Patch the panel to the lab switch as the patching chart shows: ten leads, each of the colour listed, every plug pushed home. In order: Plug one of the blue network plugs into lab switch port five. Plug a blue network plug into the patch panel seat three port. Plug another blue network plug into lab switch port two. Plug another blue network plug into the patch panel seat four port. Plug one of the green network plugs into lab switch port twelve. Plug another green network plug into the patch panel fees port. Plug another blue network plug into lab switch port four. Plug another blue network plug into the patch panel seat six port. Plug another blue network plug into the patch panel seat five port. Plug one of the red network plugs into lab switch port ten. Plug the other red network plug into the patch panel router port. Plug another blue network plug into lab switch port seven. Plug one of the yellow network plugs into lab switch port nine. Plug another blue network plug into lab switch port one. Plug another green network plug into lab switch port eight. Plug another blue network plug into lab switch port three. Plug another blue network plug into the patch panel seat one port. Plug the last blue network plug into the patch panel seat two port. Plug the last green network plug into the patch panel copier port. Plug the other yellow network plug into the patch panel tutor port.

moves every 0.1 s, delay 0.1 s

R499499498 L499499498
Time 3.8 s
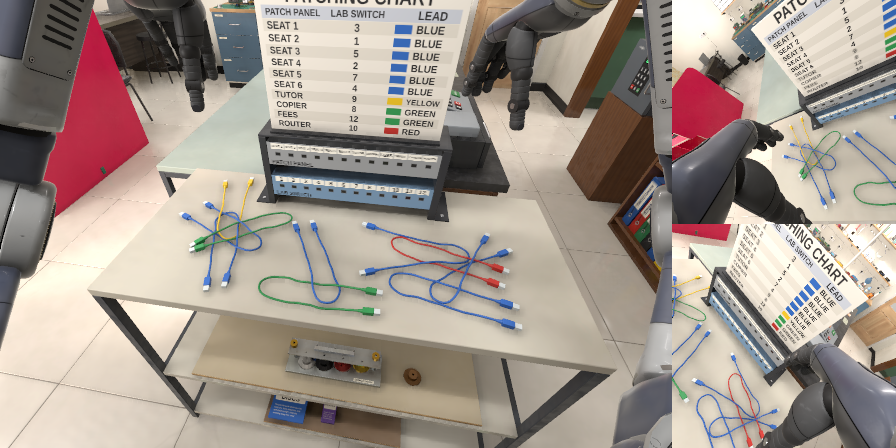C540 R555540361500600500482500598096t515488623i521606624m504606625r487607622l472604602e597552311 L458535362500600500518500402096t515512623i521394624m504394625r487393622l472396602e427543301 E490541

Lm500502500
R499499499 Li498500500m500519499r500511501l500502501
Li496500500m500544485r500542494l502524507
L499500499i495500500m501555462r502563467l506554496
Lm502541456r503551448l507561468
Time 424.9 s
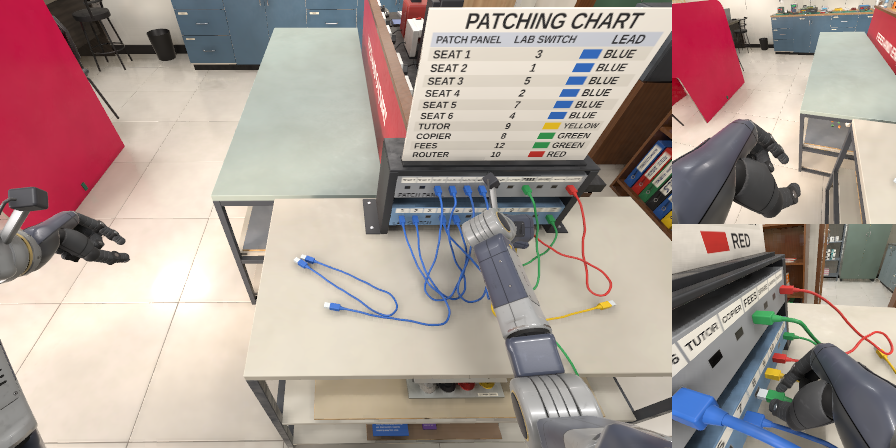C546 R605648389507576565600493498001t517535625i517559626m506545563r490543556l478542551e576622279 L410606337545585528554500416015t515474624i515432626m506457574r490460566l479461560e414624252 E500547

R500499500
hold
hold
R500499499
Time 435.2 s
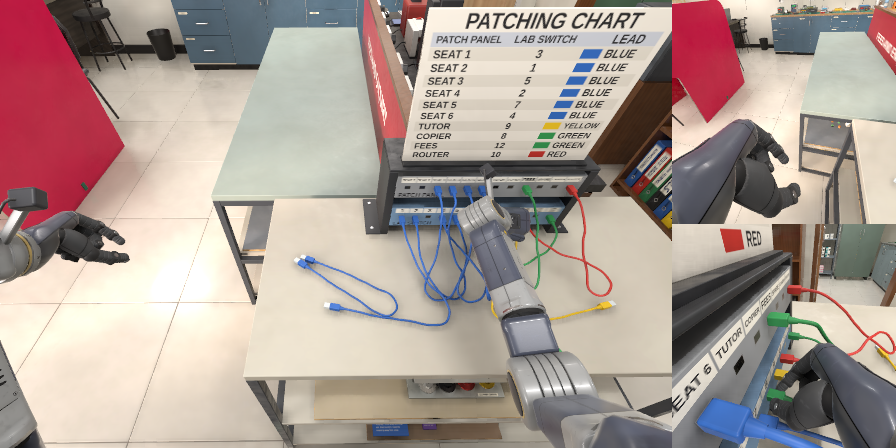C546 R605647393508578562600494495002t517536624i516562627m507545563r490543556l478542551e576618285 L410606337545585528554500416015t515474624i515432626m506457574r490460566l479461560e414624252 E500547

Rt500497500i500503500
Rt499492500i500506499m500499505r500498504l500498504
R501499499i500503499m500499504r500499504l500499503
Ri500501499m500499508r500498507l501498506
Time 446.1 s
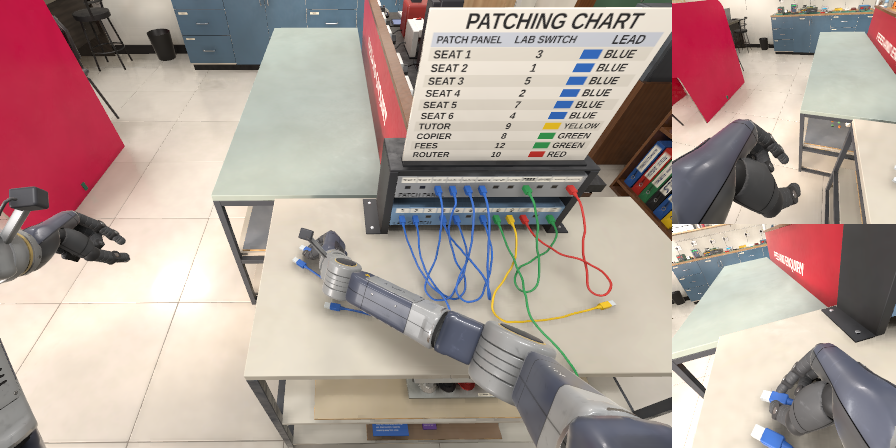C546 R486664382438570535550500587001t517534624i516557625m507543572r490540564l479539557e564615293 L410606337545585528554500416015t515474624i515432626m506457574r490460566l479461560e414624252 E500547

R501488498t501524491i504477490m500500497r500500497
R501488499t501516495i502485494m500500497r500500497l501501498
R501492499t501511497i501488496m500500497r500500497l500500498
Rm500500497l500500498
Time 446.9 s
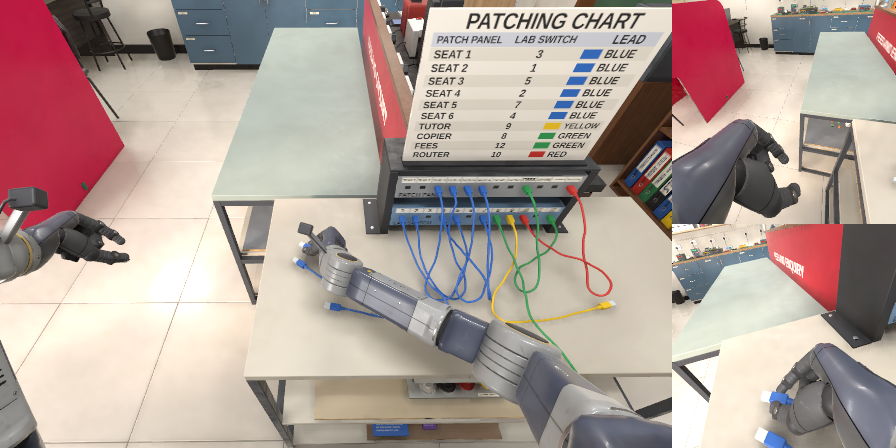C546 R486659381438571535550501587002t516533624i516557625m507544565r490541557l479540552e566614293 L410606337545585528554500416015t515474624i515432626m506457574r490460566l479461560e414624252 E500547

R510490498500505499500
R519483496500509499500
R528477494499513500500m500501499r500501499l500501499e511502495
R536475494499516500500t501514496i502487495e513502494
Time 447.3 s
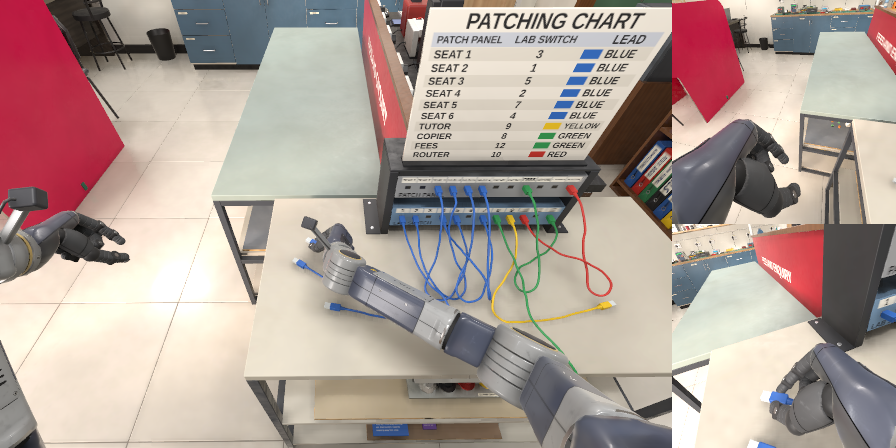C546 R492654380443571541558500581002t516533624i516557625m507545563r490541557l479541551e568615292 L410606337545585528554500416015t515474624i515432626m506457574r490460566l479461560e414624252 E500547

R541474494499517499500t502517494i503484493r500502499e511502493
R545474495499518499500t502519493i503481492e511502493
R546475495498518499500t502522491i504479490e510502494
R545475493498518499500t503525490i505476489e508501496
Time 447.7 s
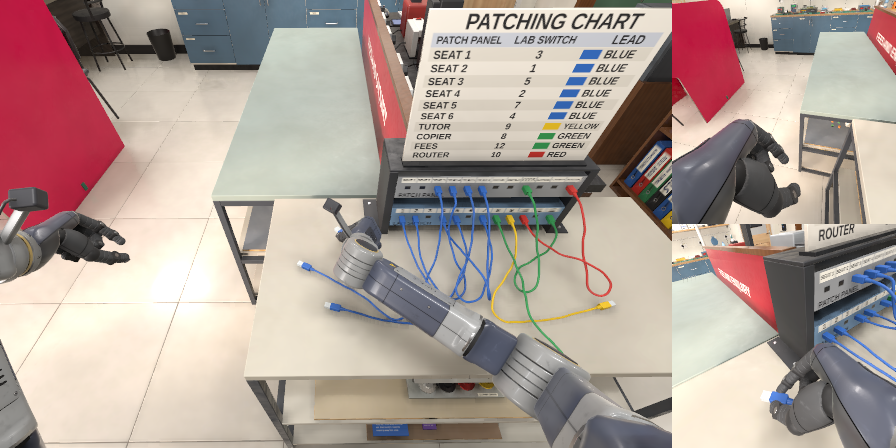C546 R510643379456572553577501563002t516534624i516557625m507546563r490543556l478541551e573616288 L410606337545585528554500416015t515474624i515432626m506457574r490460566l479461560e414624252 E500547

R544473492499518499500t503527488i505474487e507499498
R543472493499518500500e506496502
R542471494498518500500
R542472495498518500500t503526489
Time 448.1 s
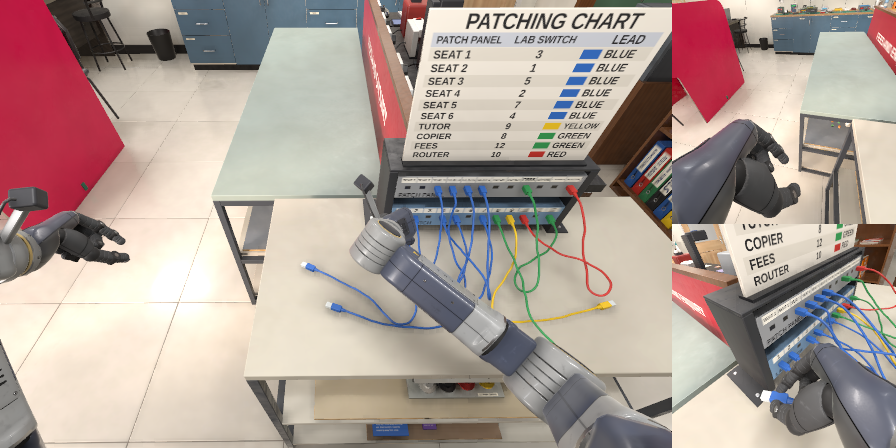C546 R529631376471574561591502541002t516535624i517557625m507546563r490543556l478541551e577616287 L410606337545585528554500416015t515474624i515432626m506457574r490460566l479461560e414624252 E500547

R543475495498518500500
R542479495499517499500e506493506
R537486496499515499500e506493506
R527499499499513500500t503523491i504476489e502496503
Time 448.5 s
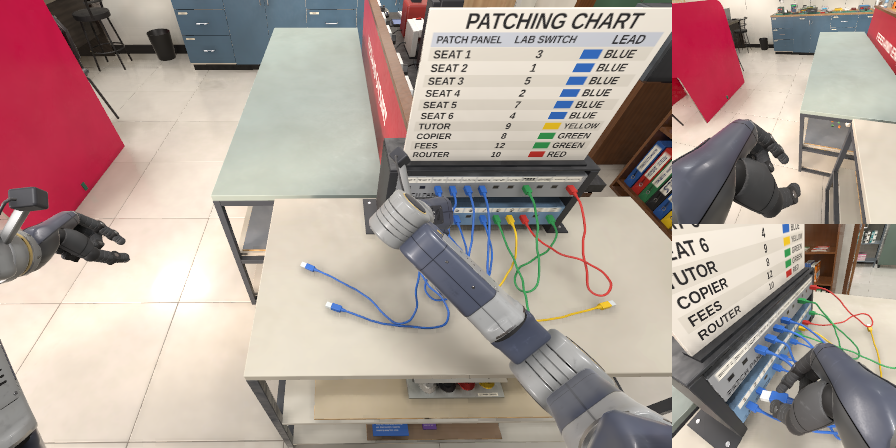C546 R548621375488575564599502516002t516534624i517557625m507546563r490543556l478541551e579614289 L410606337545585528554500416015t515474624i515432626m506457574r490460566l479461560e414624252 E500547

R516513503499510500500t502515495i502484494l500501500
R507525506499507500500t502511497i502488496
R502531507499505500500
R505530508500504500500
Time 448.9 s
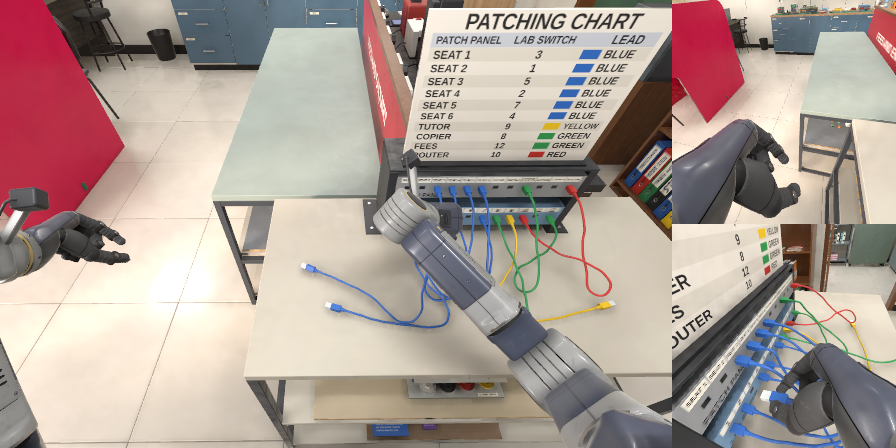C546 R554629377496577564600503502003t516534624i516557626m507546563r490543556l478542550e578614289 L410606337545585528554500416015t515474624i515432626m506457574r490460566l479461560e414624252 E500547

R511527509500503500500t501512496
R516523512500502500500t500516495i502483494e503500500
R518520515t500514496i502485495e504497503
R515518517t500516495i502483494
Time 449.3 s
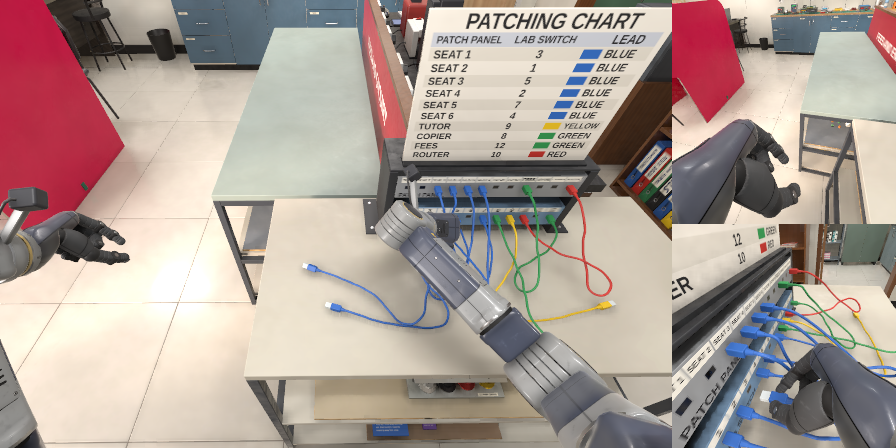C546 R559640382499577564600502498003t516533624i517557626m507546563r490543556l478542550e577615288 L410606337545585528554500416015t515474624i515432626m506457574r490460566l479461560e414624252 E500547

R509517516t501515495i502484494
R504512513t501514496i502486495
R502507508
R501503504
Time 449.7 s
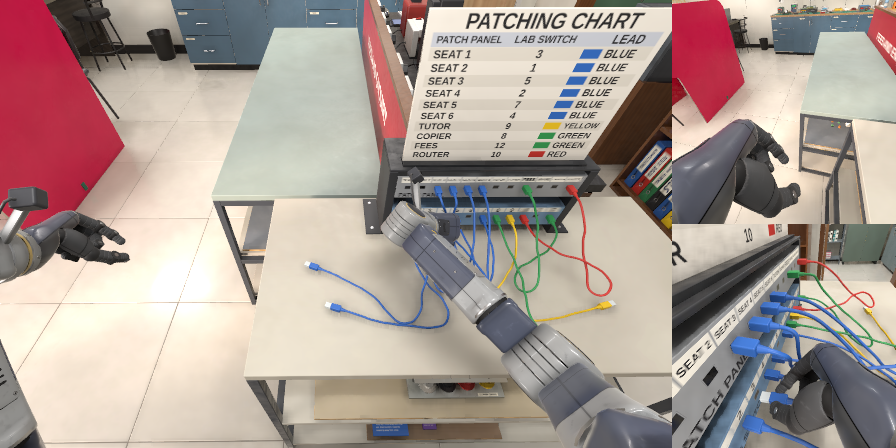C546 R562647389499577564600502498003t515533624i517557626m507546563r490543556l478542550e576614291 L410606337545585528554500416015t515474624i515432626m506457574r490460566l479461560e414624252 E500547

R501501501500500501500
hold
Rt501516495i500484494
Rt501519493i501481492
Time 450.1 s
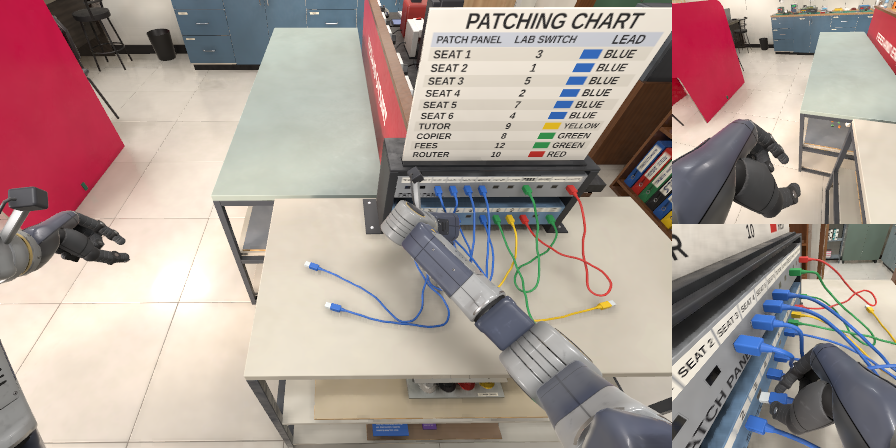C546 R562647390499577564600503498003t515533624i518557626m507546563r490543556l478542550e576613291 L410606337545585528554500416015t515474624i515432626m506457574r490460566l479461560e414624252 E500547

Rt502522492i503478490
Rt503525491i505476489
Rt502517495i503484494
R501500499501500500500t502515496i503486495
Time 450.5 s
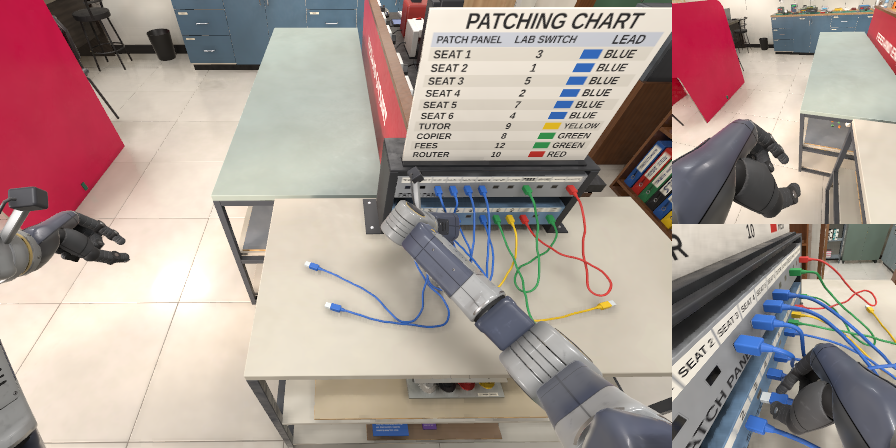C546 R562647390499577564600503498002t515533624i516556626m507546563r490543556l478542550e576613291 L410606337545585528554500416015t515474624i515432626m506457574r490460566l479461560e414624252 E500547

R501500498503502500500
R501501497505504500500i502485494
R501501499504503501500
R501500502
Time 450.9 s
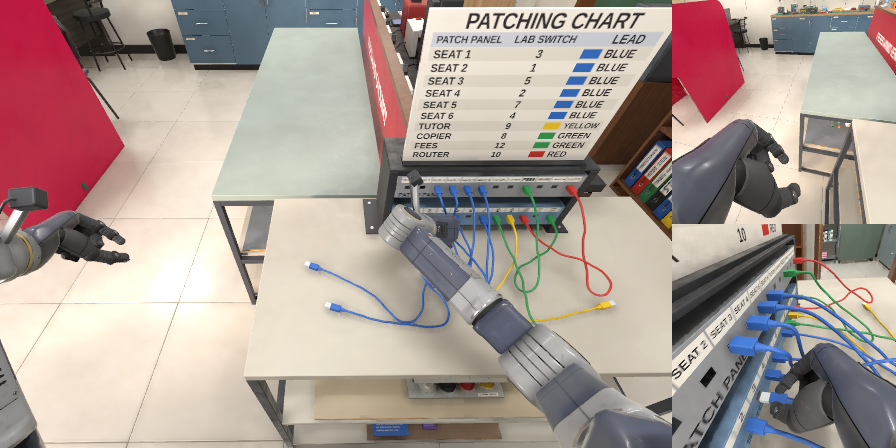C546 R562647389502573568600503495003t515533625i517556626m507546563r490543556l478542550e575614291 L410606337545585528554500416015t515474624i515432626m506457574r490460566l479461560e414624252 E500547

hold
R501500500500500500500
hold
hold
R501499502500500502500
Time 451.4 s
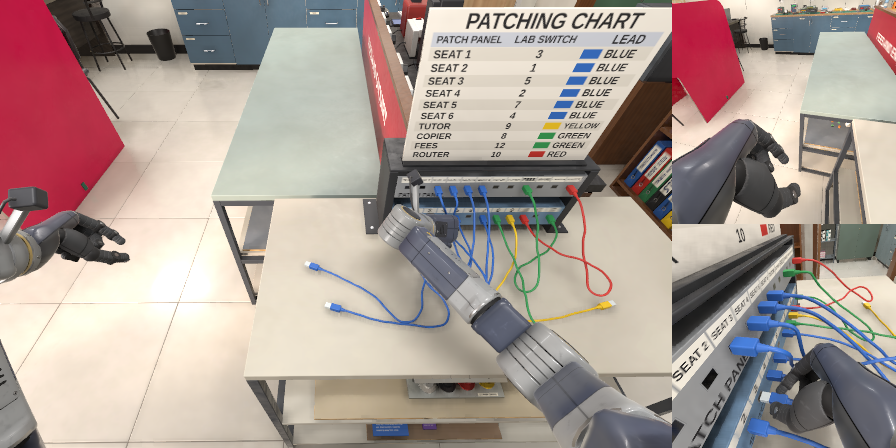C546 R563647390502573568600503494003t515533625i516556626m507546563r490543556l478542550e575614291 L410606337545585528554500416015t515474624i515432626m506457574r490460566l479461560e414624252 E500547

R501500504500500503500
R501500503
R502500501500500501500
Rt502518494i503483494
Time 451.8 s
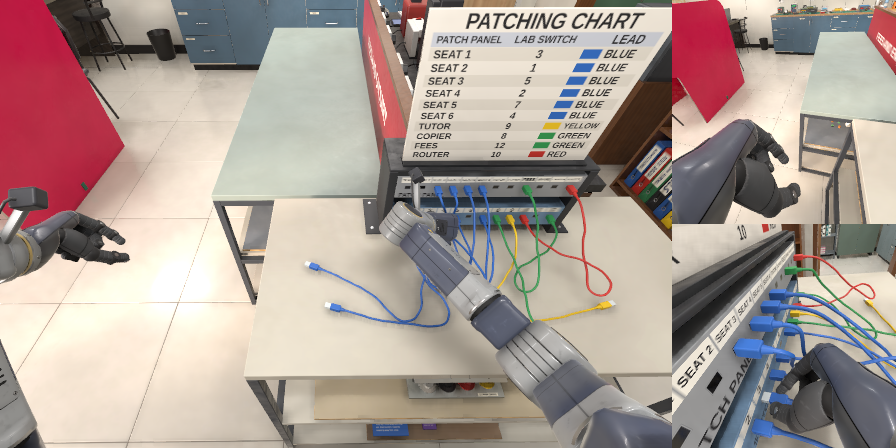C546 R562647391501573568600505494003t515533625i516556626m507546563r490543556l478542550e574613292 L410606337545585528554500416015t515474624i515432626m506457574r490460566l479461560e414624252 E500547

Rt502521493i503481492
Rt503523491i504478490
Rt503526490i505475489
Rt504529488i506473487
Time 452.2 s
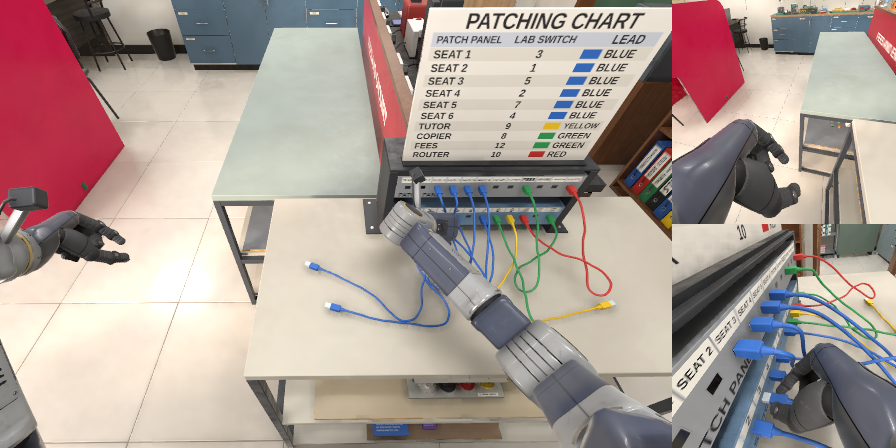C546 R563647391500573568600505494002t514533625i516556626m507546563r490543556l478542550e574613292 L410606337545585528554500416015t515474624i515432626m506457574r490460566l479461560e414624252 E500547

Rt504531487i506470485
hold
R500500500502500501500
R500500501503501501500
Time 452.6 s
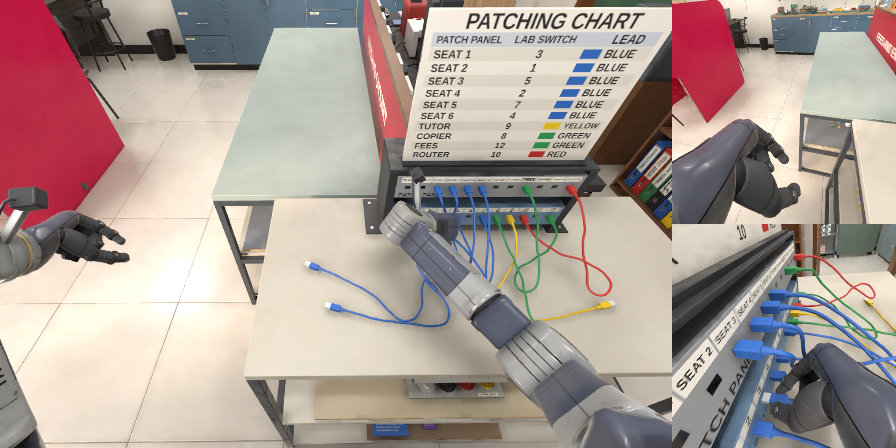C546 R563647392500573569600506493002t514533625i516556626m507546563r490543556l478542550e574613292 L410606337545585528554500416015t515474624i515432626m506457574r490460566l479461560e414624252 E500547

R499500502
R499500503500501500500
R499500503
hold
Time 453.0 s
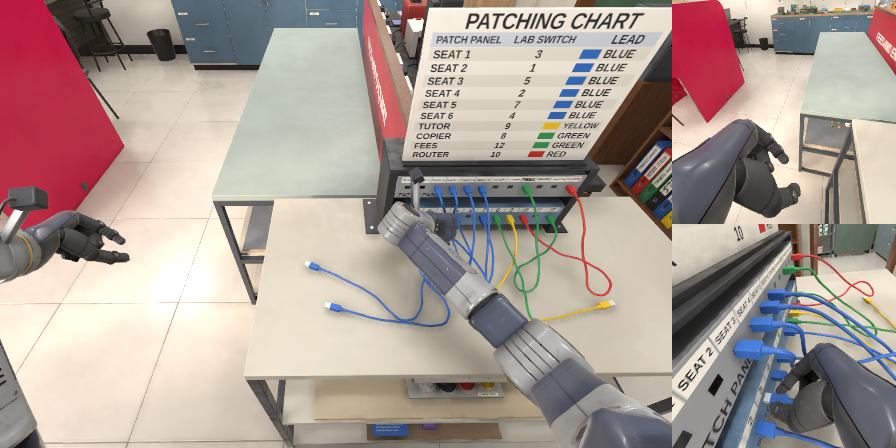C546 R562647392502572570599506491002t514534625i516556626m507546563r490543556l478542550e574613293 L410606337545585528554500416015t515474624i515432626m506457574r490460566l479461560e414624253 E500547

hold
hold
R498500504500501501500t505536483i507465481
R497500507500502501500t507541479i509461476
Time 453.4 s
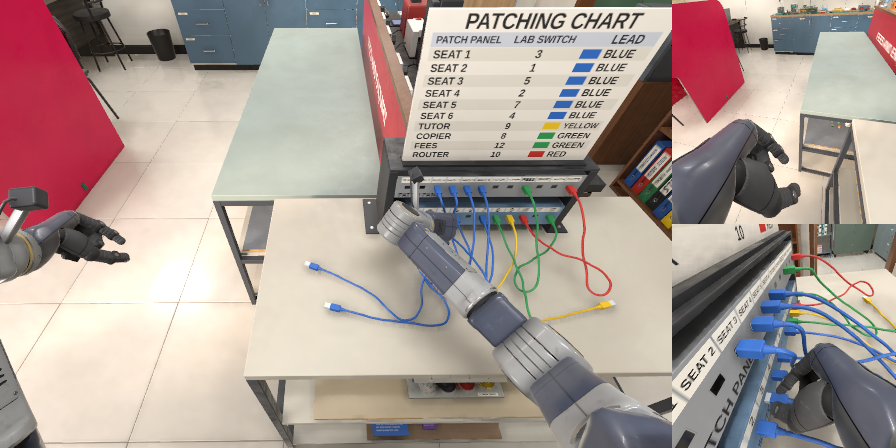C546 R562648393502572570599506491002t514534625i516556626m507546563r490543556l478542550e573613293 L410606337545585528554500416015t515474624i515432626m506457574r490460566l479461560e414624253 E500547

R497499509t507542478i509459475
R498500510501500500500i510458474
R498500509
R499500505
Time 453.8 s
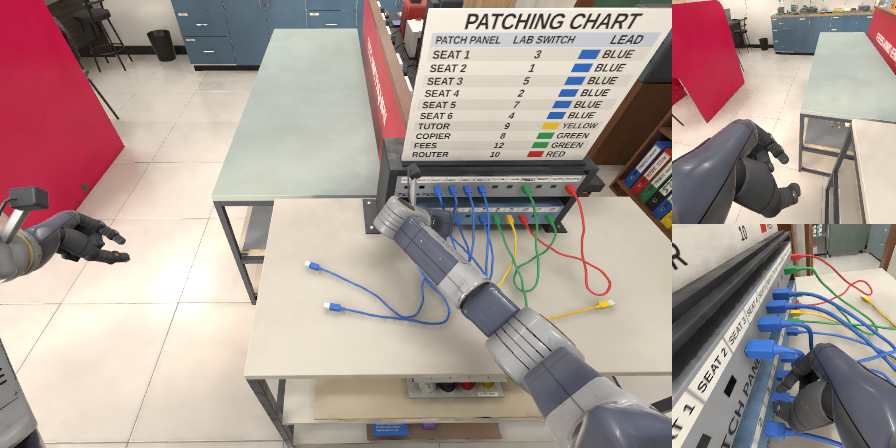C546 R562647396504572570599506488000t511537624i516558627m507546563r490543556l478542550e571611296 L410606337545585529554500416015t515474624i515432626m506457574r490460566l479461560e414624253 E500547

R501501500500497501500
R503501496500496501500
R502501496500497500500
hold
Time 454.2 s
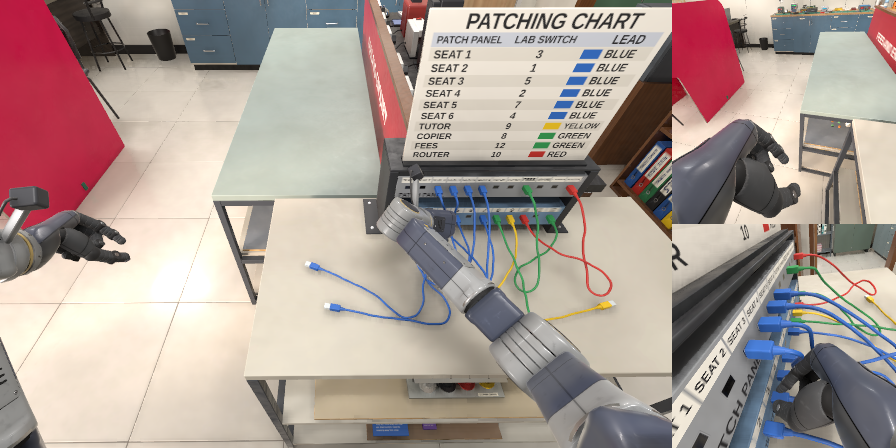C546 R562647394502571570599506491000t513536624i516558627m507546563r490543556l478542550e572612294 L410606337545585528554500416015t515474624i515432626m506457574r490460566l479461560e414624252 E500547

hold
Rt507537481i509460477m500499501r499499501l501499501
Rt504520492i504477490m500499504r500497503l500500503
Rt503500499i501499498m500499508r500497508l501498506
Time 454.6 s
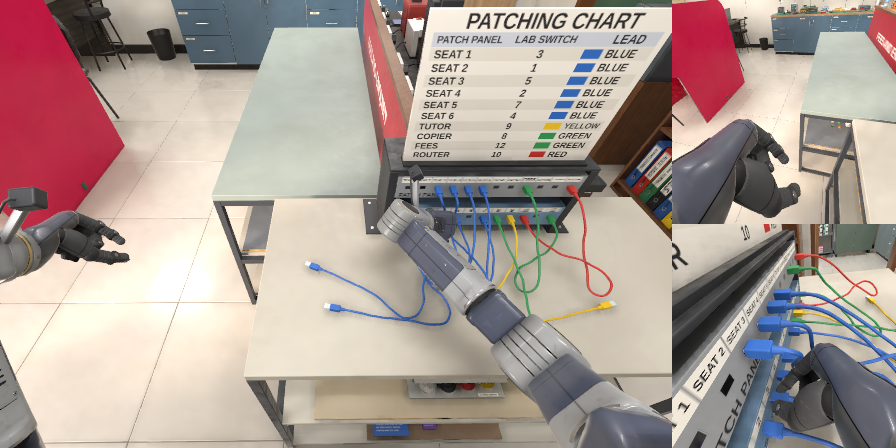C546 R562647394502571570599506492000t513536624i516558627m507545563r490543556l478542551e573612293 L410606337545585528554500416015t515474624i515432626m506457574r490460566l479461560e414624252 E500547

Rt502492500i499508499m499499509r500499505
Rt501492500i498509499m499499507r500500503l500499503
Rt500493500i497509499m500500502r500500502l500500502
Rt500497500m500500502
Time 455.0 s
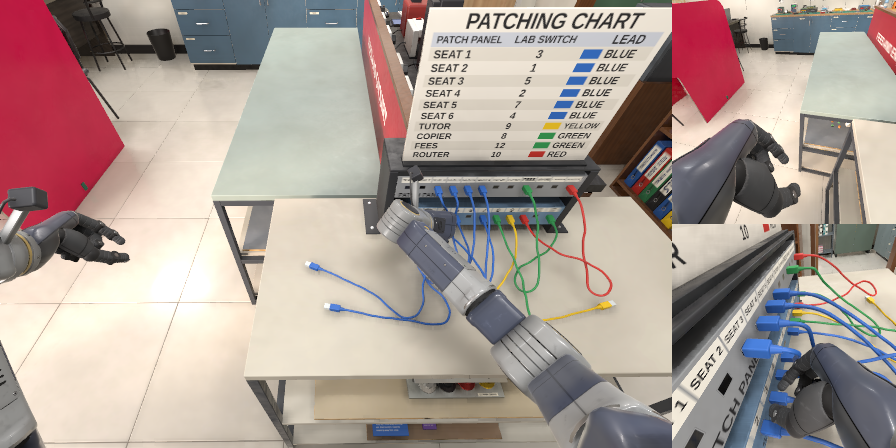C546 R562647394502572570599506492010t515529624i516564625m506543573r490541562l478540557e573612293 L410606337545585528554500416015t515474624i515432626m506457574r490460566l479461560e414624252 E500547

Ri498505499r500500502l500500502
Ri498504500r500500502
Rr500500502
R502499498l501499501
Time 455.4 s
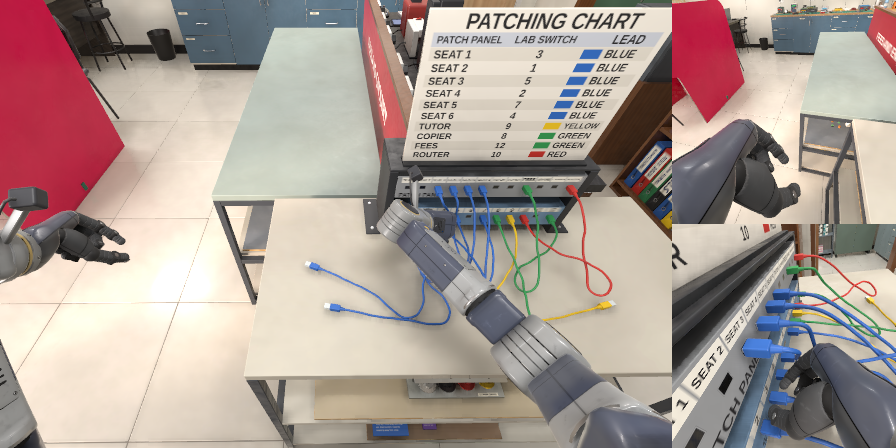C546 R562647394502572570600506492012t515528624i515566624m506544574r490540565l478540559e573612294 L410606337545585528554500416015t515474624i515432626m506457574r490460566l479461560e414624252 E500547

R503496495t499499501i498503501e506499498
R500490490
R495483485t500501500i499501501
R488478480
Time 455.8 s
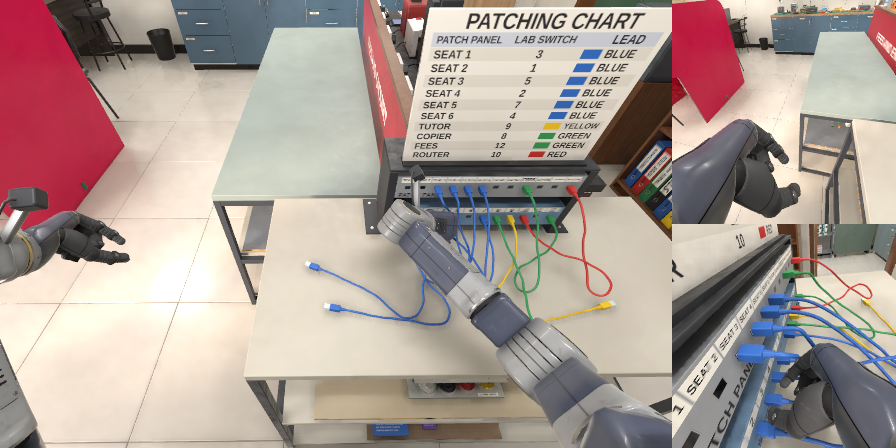C546 R562645391501572570599506492014t515527625i514569625m506544574r490540566l479539560e574613292 L410606337545585528554500416015t515474624i515432626m506457574r490460566l479461560e414624252 E500547

R484474478500498500500i499499501
R484471478500496500500i499498500
R489468480501494500500i500497500
R495466483500493500500t500499500i500498499e511499497
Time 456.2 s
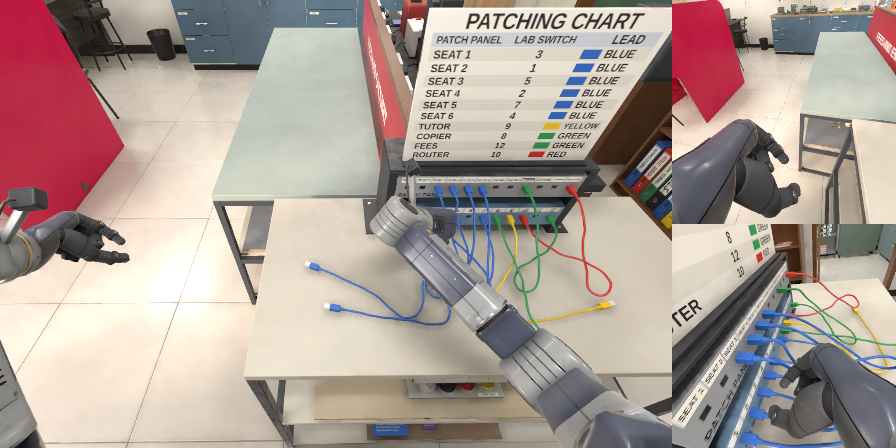C546 R555633382498571570600506496013t515528624i514568626m506543574r490540566l479539560e576615289 L410606337545585528554500416015t515474624i515432626m506457574r490460566l479461560e414624252 E500547

R498466484500491499500e513496498
R495472486500488499500t500497500i500501499
R487484488500486500500t500498500
R480497490501485500500
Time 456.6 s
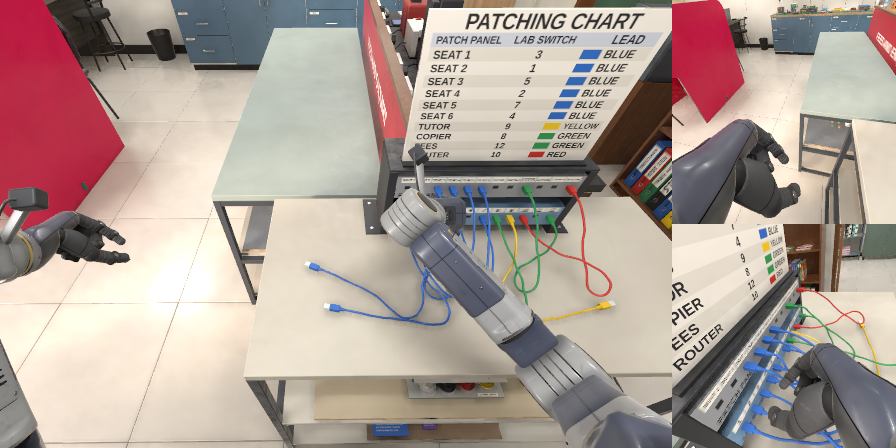C546 R552620375488571569599505512014t515526624i515567625m506544574r490540566l479539560e580615287 L410606337545585528554500416015t515474624i515432626m506457574r490460566l479461560e414624252 E500547

R474509491501483499500
R471516492501481499500e504509485
R470519492501481499500
R470519492501481500500
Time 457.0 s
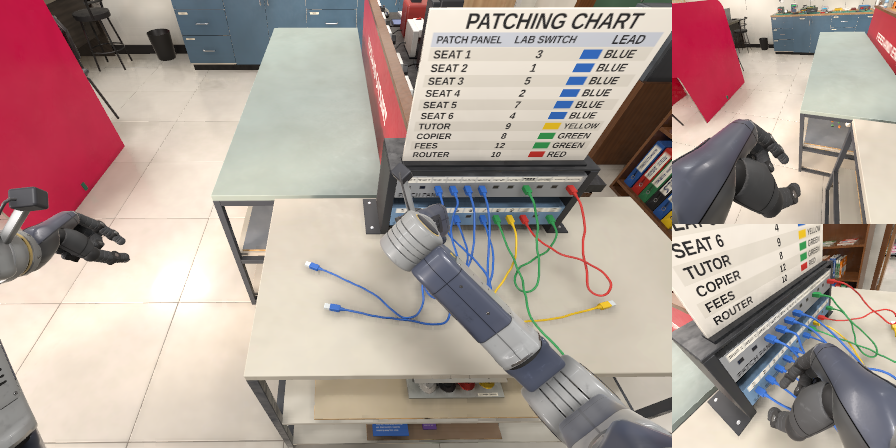C546 R540624372471571564593504537015t515526624i515568625m506544575r490540566l479539560e582618281 L410606337545585528554500416015t515474624i515432626m506457574r490460566l479461560e414624252 E500547

R469518493500481500500
R469518493500481499500e502504490
R469519494501481499500e504502492
R469519494501481500500e503501493
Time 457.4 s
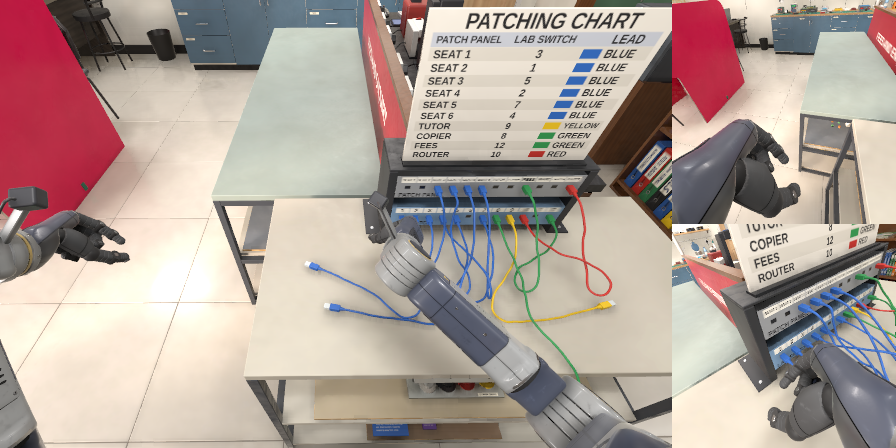C546 R525633368455571554578502562015t515526624i515568625m506544575r490540566l479539560e582621275 L410606337545585528554500416015t515474624i515432626m506457574r490460566l479461560e414624253 E500547

R469518494501481500500e503500496
R470517495501481500500e504499500
R471518495501482500500e504498502
R473519495501483500500e503497504
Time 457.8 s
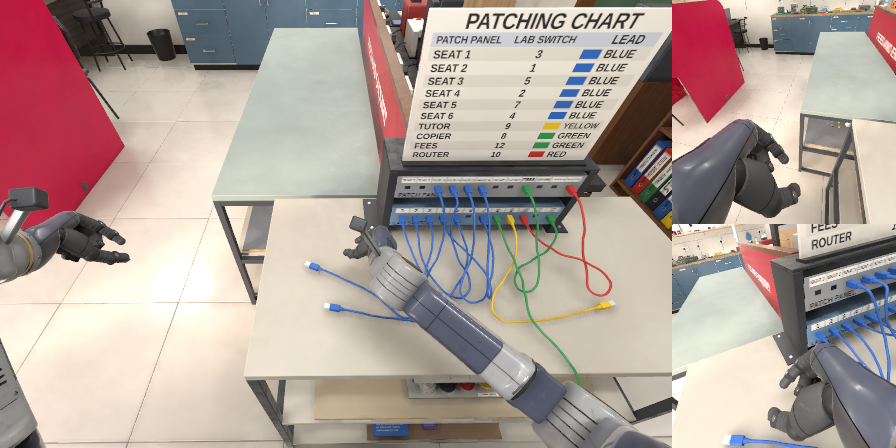C546 R511641366442571540557501582015t515526624i515568625m506544575r490540566l479539560e584621274 L410606337545585528554500416015t515474624i515432626m506457574r490460566l479461560e414624252 E500547

R476521496501485500500e501496505
R481522498501490500500e499498505
R488523499501494500500
R494520499
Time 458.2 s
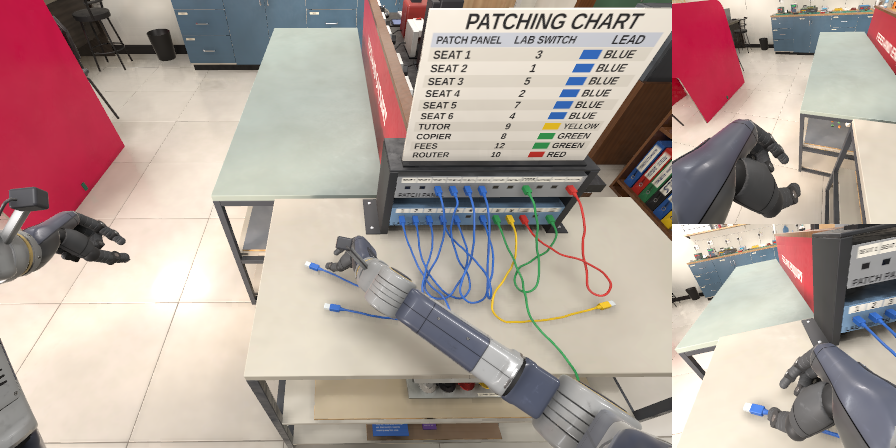C546 R501651364435571529541500591015t515526624i515568625m506544575r490540566l479539560e584620275 L410606337545585528554500416015t515474624i515432626m506457574r490460566l479461560e414624252 E500547

R498514499
R500508499
hold
hold
